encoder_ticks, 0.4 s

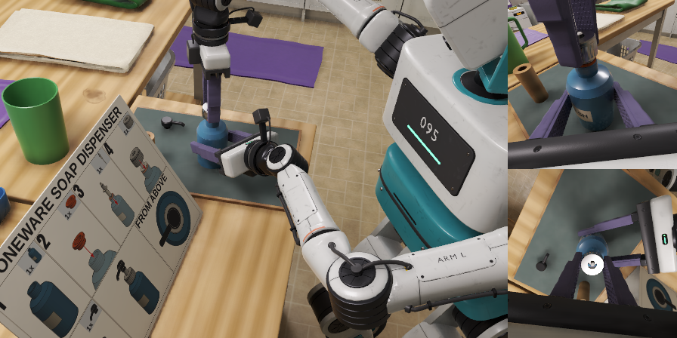R joints 124 62 -110 106 108 -96 -134, 421 -324 149, 0 0 -100, 7 100 0, 37. L joints 74 -6 -97 87 -157 32 58, 421 -330 59, 33 -85 -41, -93 -36 0, 68. Torso joints 300. Base. Camera 645 520 810, -26 -68 -69, -95 31 6
3459,2759,801,3251,3273,950,521,37,2892,1977,948,3043,264,2410,2708,68,300,0,0,2048

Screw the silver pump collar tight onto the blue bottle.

3453,2761,798,3254,3268,957,321,0,2894,1976,947,3042,267,2410,2707,57,300,0,0,2048
